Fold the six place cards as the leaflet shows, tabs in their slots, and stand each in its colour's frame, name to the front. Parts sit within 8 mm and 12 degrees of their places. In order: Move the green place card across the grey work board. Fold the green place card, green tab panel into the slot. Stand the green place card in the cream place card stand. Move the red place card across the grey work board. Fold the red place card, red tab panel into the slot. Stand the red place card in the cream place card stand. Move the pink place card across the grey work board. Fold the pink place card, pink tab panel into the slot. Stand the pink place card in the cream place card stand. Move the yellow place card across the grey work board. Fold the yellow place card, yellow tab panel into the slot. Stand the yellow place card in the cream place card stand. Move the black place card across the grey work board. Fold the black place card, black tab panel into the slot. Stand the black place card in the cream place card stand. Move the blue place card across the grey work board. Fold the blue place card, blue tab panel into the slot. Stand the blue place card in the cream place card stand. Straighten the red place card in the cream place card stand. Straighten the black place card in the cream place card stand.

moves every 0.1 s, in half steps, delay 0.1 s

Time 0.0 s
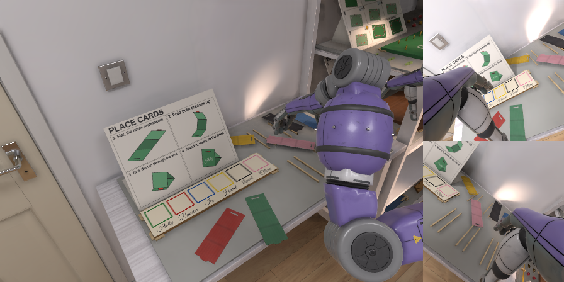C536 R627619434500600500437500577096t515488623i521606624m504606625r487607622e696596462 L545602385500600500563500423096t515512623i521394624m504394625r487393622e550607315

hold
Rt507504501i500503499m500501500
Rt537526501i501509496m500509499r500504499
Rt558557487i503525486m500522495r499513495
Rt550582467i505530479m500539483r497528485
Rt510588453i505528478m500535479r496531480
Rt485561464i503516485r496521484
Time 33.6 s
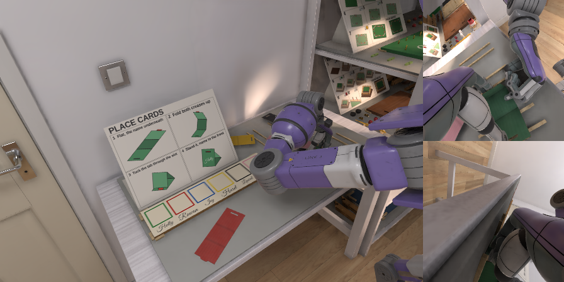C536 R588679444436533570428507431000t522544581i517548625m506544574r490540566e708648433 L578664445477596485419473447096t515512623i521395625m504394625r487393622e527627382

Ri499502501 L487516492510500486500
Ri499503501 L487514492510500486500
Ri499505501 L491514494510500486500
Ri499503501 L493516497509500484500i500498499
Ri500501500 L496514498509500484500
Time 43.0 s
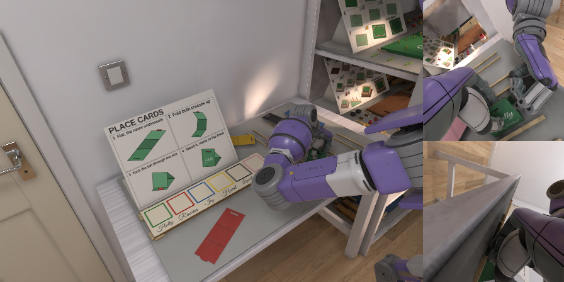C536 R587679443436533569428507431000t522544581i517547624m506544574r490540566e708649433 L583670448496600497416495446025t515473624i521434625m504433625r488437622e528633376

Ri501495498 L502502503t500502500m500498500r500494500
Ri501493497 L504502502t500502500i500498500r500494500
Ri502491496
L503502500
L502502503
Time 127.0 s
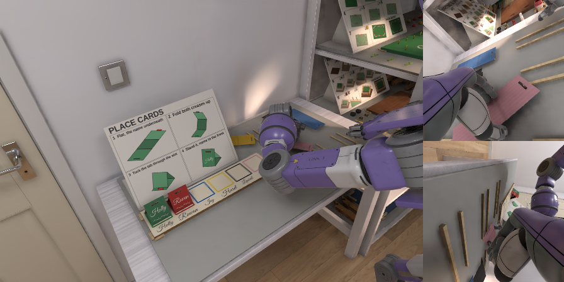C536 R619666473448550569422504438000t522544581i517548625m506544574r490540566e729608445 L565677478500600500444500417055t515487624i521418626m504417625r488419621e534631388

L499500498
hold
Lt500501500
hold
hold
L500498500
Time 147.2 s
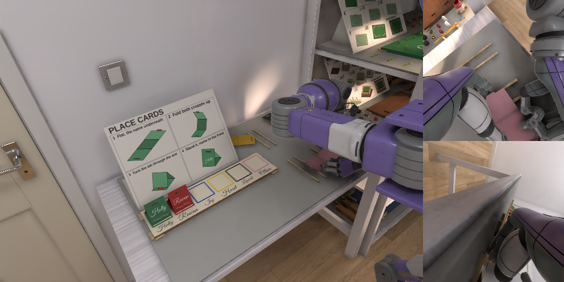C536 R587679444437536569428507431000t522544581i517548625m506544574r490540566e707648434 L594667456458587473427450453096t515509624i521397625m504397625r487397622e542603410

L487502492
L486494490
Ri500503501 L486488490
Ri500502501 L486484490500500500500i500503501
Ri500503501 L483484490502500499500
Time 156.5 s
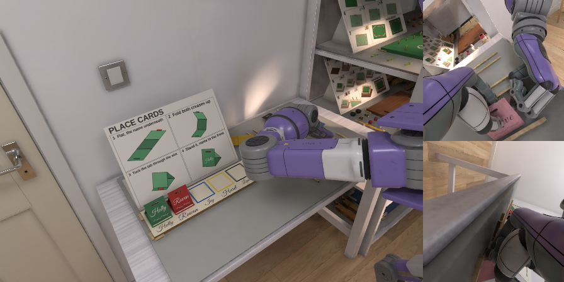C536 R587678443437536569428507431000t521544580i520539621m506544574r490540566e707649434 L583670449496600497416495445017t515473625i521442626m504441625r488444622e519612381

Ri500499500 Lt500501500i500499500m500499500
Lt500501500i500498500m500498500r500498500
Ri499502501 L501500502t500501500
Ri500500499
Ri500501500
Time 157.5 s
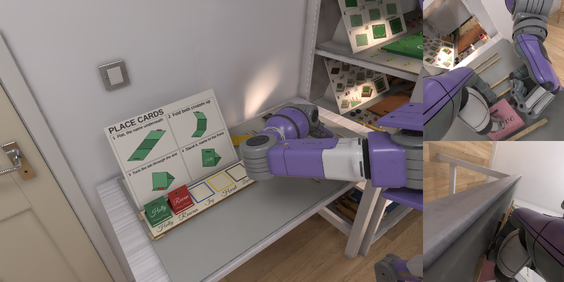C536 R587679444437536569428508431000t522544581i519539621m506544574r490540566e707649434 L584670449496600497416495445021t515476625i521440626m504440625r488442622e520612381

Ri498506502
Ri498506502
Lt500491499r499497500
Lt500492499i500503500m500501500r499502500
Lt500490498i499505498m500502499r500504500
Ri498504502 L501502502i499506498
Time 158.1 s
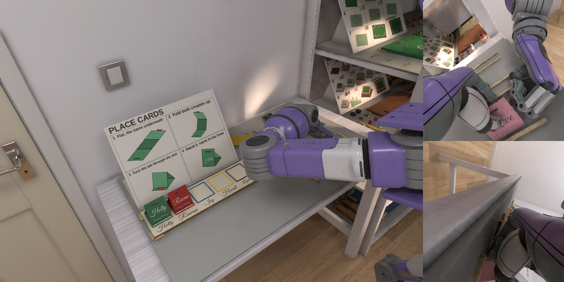C536 R587679444437536569428508431000t522544581i519541621m506544574r490540566e707649434 L583670449496600497416495445018t515473625i521441626m504440625r487442622e520612381

Ri498503502 Lt501491498i500506498m500504499r500504500
Lt501490498r500501499
Ri499503501 Li500504499m500502500r500502499
hold
Ri498504501 Lr500501500
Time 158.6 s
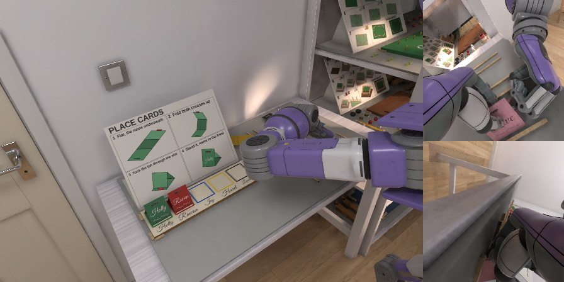C536 R587679444437536569428508431000t522544580i519541621m506544574r490540566e707649434 L584670449496600497416495445016t515473625i521443625m504441625r487445621e520612381

hold
Li500503499
Ri499502501 Lt500492498i500502499
Lm500501500
Lt500493499i500501500
Ri499501501 Lt500492498i500502499
Lt500491498i500503499
Ri499501500 Lt500492498i500502499
Lt500495499i500501500
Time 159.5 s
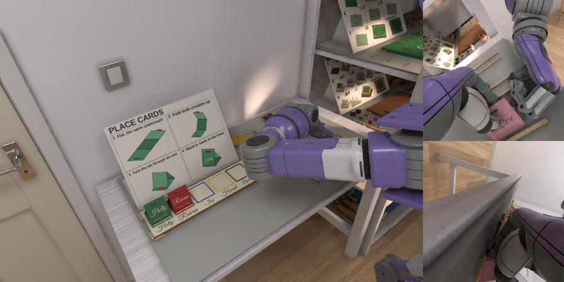C536 R587679444437536569428508431000t522544580i519540621m506544574r490540566e707649434 L584670449496600497416495445016t515473625i521443625m504441625r487445622e520612381

L501502502t500499500i500500501m500501500r500501500
Lt500501500i500499500m500499500r500499500
L504502502t500501500i500498500m500498500r500498500
Lt500501500
Ri499500500
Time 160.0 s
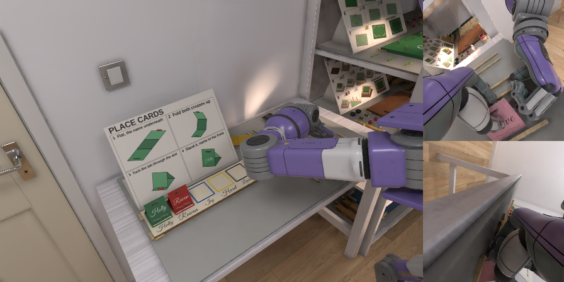C536 R587679444437536569428507431000t522544581i519541621m506544574r490540566e707649434 L584670449496600497416495445019t515475625i521442625m504441625r487444622e520612382

Ri500499500 Lm500499500r500499500
hold
Ri500499500
Lt500491499i500499500r500497500
Lt500490498i500502499m500501499r500502500
L501500502t501488497i499504499m500502499r500503500
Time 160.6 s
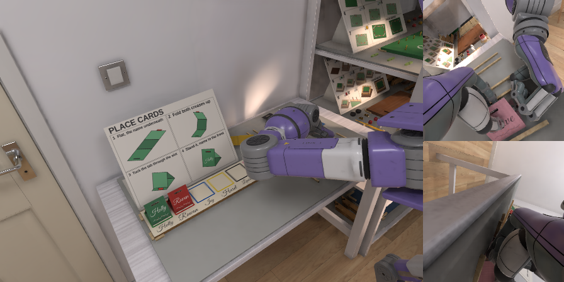C536 R587679443437536569428507431000t522544581i519540621m506544574r490540566e707649434 L584670449496600497416495445018t515472625i521440625m504439625r487441622e520612382

hold
Li500504499m500502500
Ri499501500
Lr501502499
hold
hold
hold
Lt500492498
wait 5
Ri500499500 L500500500t500495499i500502500r500501500
L499502498t500499500i500501500r500501500
Lt500501500i500499500m500499500r500499500
L499502498t500502500i500498500m500498500r500498500
Lt500502500i500497500m500497500r500497500
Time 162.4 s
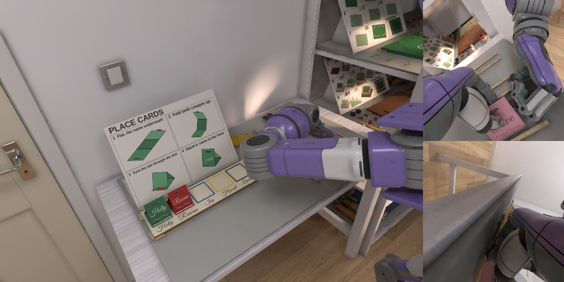C536 R587679443437536569428507431000t522544580i519540621m506544574r490540566e707649434 L584670449496600497416495445016t515472625i522441625m504441625r488443622e520612382

Ri500501500 Lt500503500i500497500m500497500r500497500
Ri499501500 Li500496500m500496500r500496500
Lt500501500
Li500496500m500496500r500493500
Lt500492500i499504500m500504500r500501500
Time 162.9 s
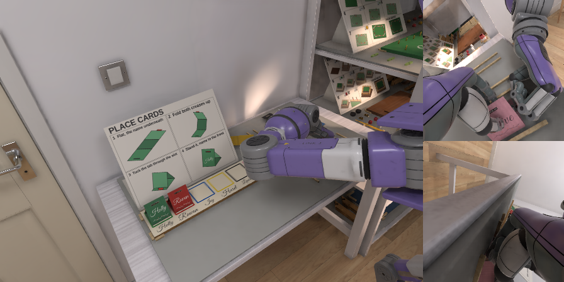C536 R587679443437536569428507431000t522544581i519540621m506544574r490540566e707649434 L584670449496600497416495445024t515475624i522436625m504436625r488438622e520612381

L498498501t500493500
Lt500493500
L498500501t501496499i500500499m500498500r500504499
Lt501493498i500502499m500499500
hold
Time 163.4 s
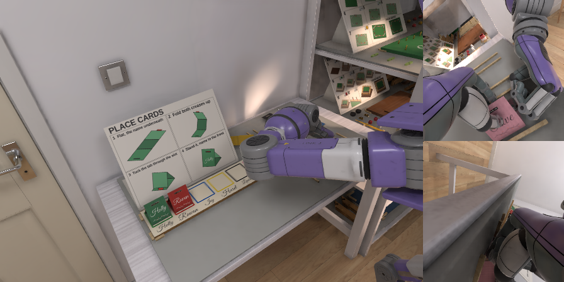C536 R587679443437536569428507431000t522544581i519540621m506544574r490540566e707649434 L584670449496600497416495445016t515470625i521439626m504439625r488439622e520612381

Lt500492498i500504499m500502499r500503500
Li500504499r500501500
R503504500
R503502500 Lr500502499
R502498499
R502496496i500499500
R505494494 Lr500501500
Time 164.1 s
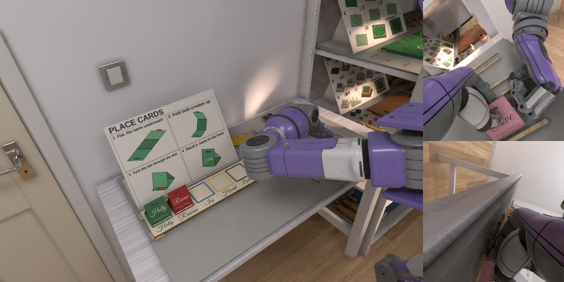C536 R587679443437537569428507431000t522544581i519541621m506544574r490540566e707648434 L584670449496600497416495445015t515469624i521439625m504438624r487441622e520612381

R509492492i499505502
R512492486i499507503
R518490487 Lr500502499
R526488492
R533484502
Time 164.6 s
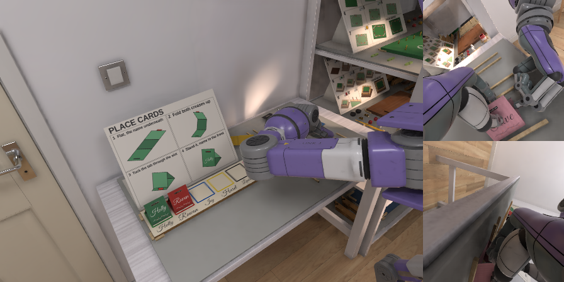C536 R590677441438537569428507431000t522544581i518547624m506544574r490540566e710647433 L584670449496600497416495445015t515469624i521439625m504438624r487441622e520612381

R540480516
R544478528497502500500 L500500500
R543478534493506497500 L500498500
R542480539491508494500 L499492498
R541482545488510494500 L499484498
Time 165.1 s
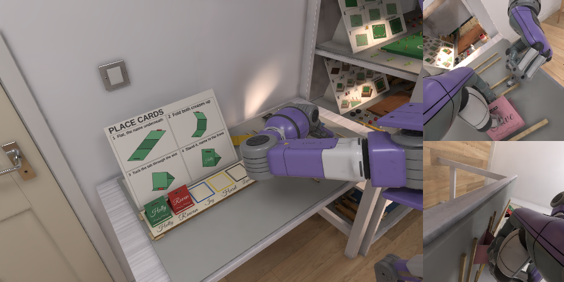C536 R601671445439539569427506432000t522544581i518547624m506544574r490540566e720637435 L584670449496600497416495445015t515468624i521439625m504438624r487442621e520612381

R540484547488510494500 L499478498t499493498
R540486547489508495500 L496476498500498500500
R539486553492506496500 L487472495500494500500
R534492559 L472470491500486500500
R527496559 L462472487500480500500
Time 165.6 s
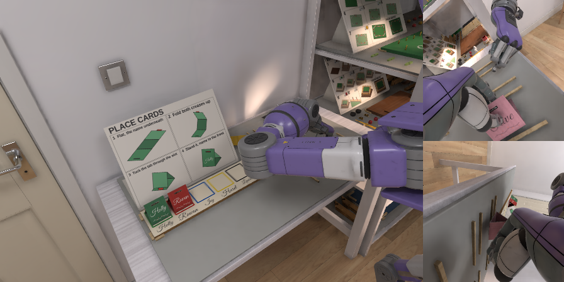C536 R613667458447549569422504437000t522544581i518547624m506544574r490540566e727619441 L582664448496600497418495444015t515468624i521439625m504438624r487442621e518609380

R524496559 L456474489500476500500e481476462
R520496550 L458480493500472500500
R513496532 L466488500500470500500
R507498517 L471494503498470501500
L476496504500470500500
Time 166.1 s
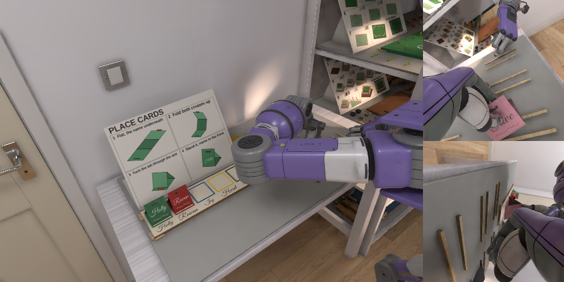C536 R618666472447550569422504437000t522544581i518547624m506544574r490540566e729609444 L572658446496600497433495426015t515468624i521439625m504438624r487442621e514605371

L483498504500476500500
L492500503500488500500
hold
hold
L490500502500488500500
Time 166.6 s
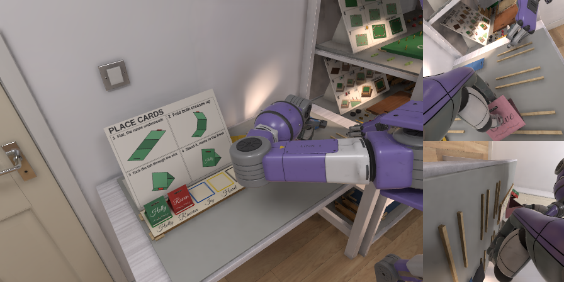C536 R619666473447549569422504437000t522544581i518547624m506544574r490540566e729608445 L568657447497600496447495416015t515468624i521439625m504438624r487442621e513605369

L479498508500474500500
L474496508500470500500t498494498m500502500
L474496508500470500500
L474496508500470500500
L477496509500470500500e497494500
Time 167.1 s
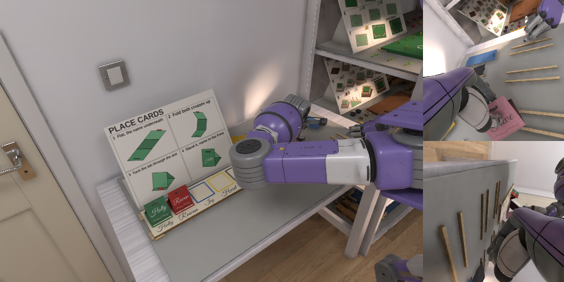C536 R619666472447549569422504437000t522544581i518547624m506544574r490540566e729608445 L563657449498600495466495406014t514468624i521439625m504439625r487442621e513605367

L476498507500470500500
L476498507500470500500
L476496507501470502500
L476498504501470502500
L476498504500470500500
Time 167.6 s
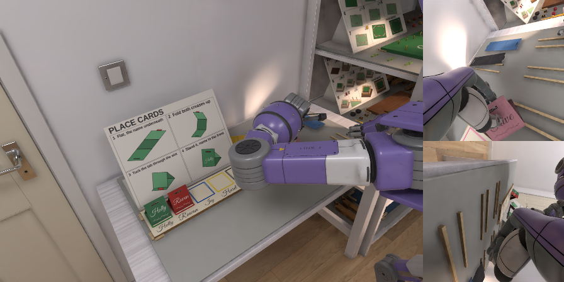C536 R619666472447549569422504437000t522544581i518547624m506544574r490540566e729608445 L556656451500600495494495400014t514468624i521439625m504439625r487442621e512605367

L473498507500470500500
L475498510500470500500
L477500509498470501500t500494499r501502499
L473500507498470501500
L467500506500472500500
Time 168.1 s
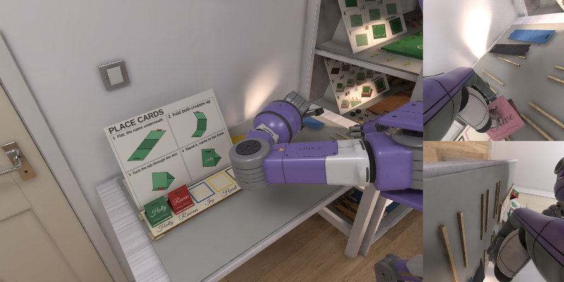C536 R619666472447549569422504437000t522544581i518547624m506544574r490540566e729608445 L550656453501600495522495403014t514468624i521439625m504439625r487442621e513606368

L455504502500476500500t501494498i500504499m501502499r500501500e497494492
L443510498501478502500
L433514495501480502500
L429518493500482500500
L434520497500484500500
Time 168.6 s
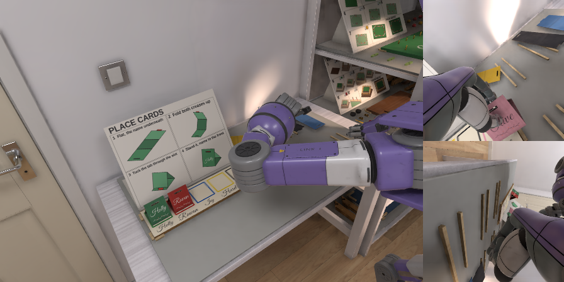C536 R619666473447549569422504437000t522544581i518547624m506544574r490540566e729608445 L536657453502600495544495410013t515468624i521440625m504440624r488442621e512606365

L447522498500488500500
L470522502501494502500
L484522501
L496516501500498500500
L497510500
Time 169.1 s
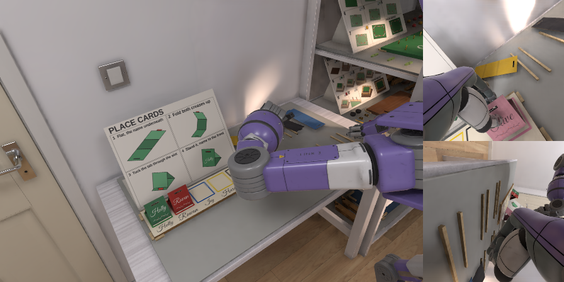C536 R619666472447549569422504437000t522544581i518547624m506544574r490540566e729608445 L525663453502600496552495415013t515468624i521440625m504440624r488442621e512608362

hold
hold
hold
L501502502
L503504500501500502500
L506506501503502505500
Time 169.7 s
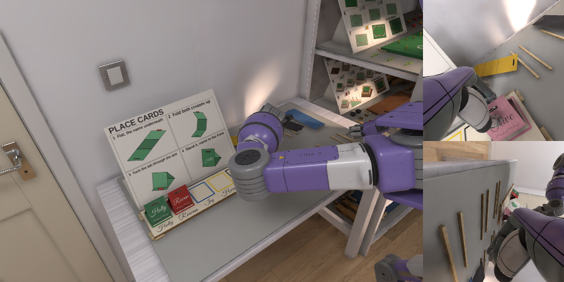C536 R619666472447549569422504437000t522544581i518547624m506544574r490540566e729608445 L524665453502600496553495415013t515468624i521440625m504440624r488442621e512608362

L507508503505502507500
L506510501505500504500e500500500
L504508502
L501504502501500502500
hold
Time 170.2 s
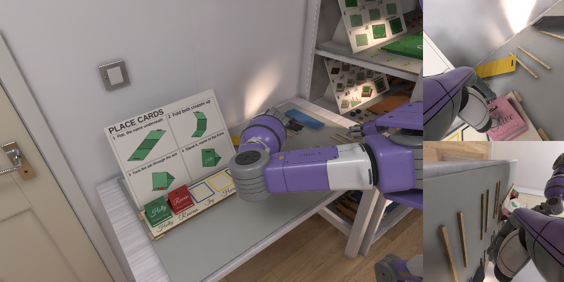C536 R619666472447549569422504437000t522544581i518547624m506544574r490540566e729608445 L525667454499600499552500415013t515468624i521440625m504440624r488442621e512609362

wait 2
Lt501497500i500502500
Lt500501500i500501500m500501500r500500501
Li500499500m500499500r500499500
Lt500501500i500498500m500498500r500498500
Lt500502500i500497500m500497500r500497499
Lt500503500i500497500m500496500r500496500
Lt500509500i500491500m500491501r500489500
Lt500513500i500487500m500487501r500485501
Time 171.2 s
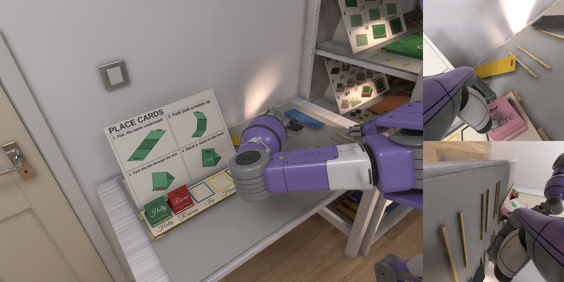C536 R619666472447549569422504437000t522544581i518547624m506544574r490540566e729608445 L526667454498600499552500415019t514471624i521437625m504437624r488439621e512609362

Lm500489500r500486500
Li500493500m500493500
hold
Li500499500
hold
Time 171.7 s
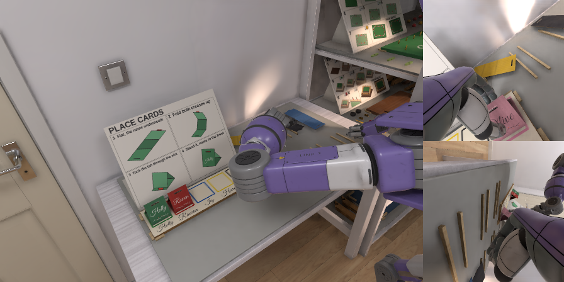C536 R619666472447549569422504437000t522544581i518547624m506544574r490540566e729608445 L526667454498600499552500415046t514484624i521423625m504423625r488422621e512609362

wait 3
L501496502
L501490502
L503476500
L502464499
L502458499
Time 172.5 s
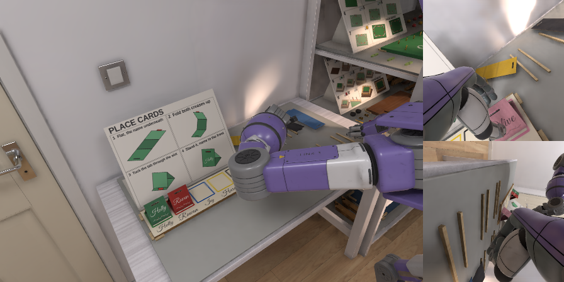C536 R619666473447549569422504437000t522544581i518547624m506544574r490540566e729608445 L526663454498600499552500415046t514484624i521423625m504423625r488422621e512608363

L502458503500502500500t501501500i500499500m500499500r500499500
L505460518499508498500
L509466538499516498500t500502500i500497500m500497500r500497500
L512474555499524498500t500503500r500497500
L511486565500528497500
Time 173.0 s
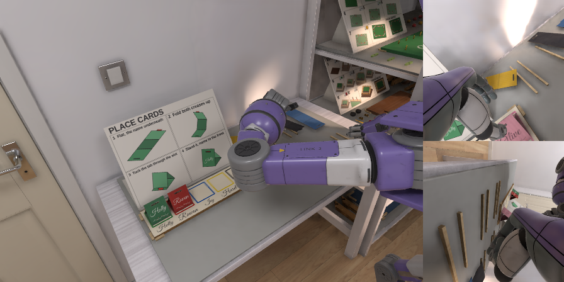C536 R619666472447549569422504437000t522544581i518547624m506544574r490540566e729608445 L527653458499600499546499411048t515485624i521422625m504421625r488421621e512604366

L506498571500530497500t500503500i500498500m500498500r500498500e517494552
L500508573500528497500i500498500m500498500r500498500
L494520572503526498500t500502500i500497500m500498500r500498500
L491530575506526498500t500502500m500498500r500498500
L489536571506524498500i500498500r500498500
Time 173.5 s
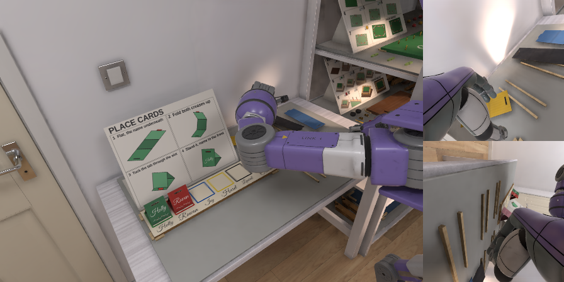C536 R619666473447550569422504437000t522544581i518547624m506544574r490540566e729608445 L529654477501600499521498402056t515488624i521418625m504418625r488418621e517604380

L487538562505522497500t500502500m500498500
L484538550505520497500
L479540536505514497500
L474540518504508495500
L471540508504506495500
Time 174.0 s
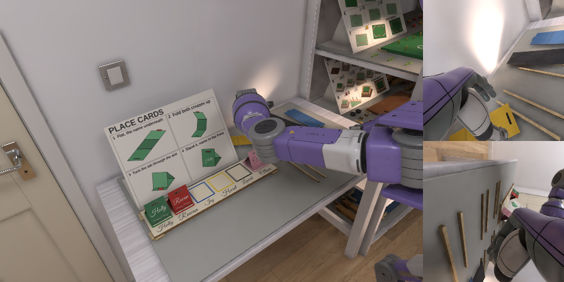C536 R619666473447550569422504437000t522544581i518547624m506544574r490540566e729608445 L524664493505600502501502400060t515491624i521416625m504416625r488416621e527609394

L474538501504504495500
L481532501502502496500
L487526502
L490520500
L494514499
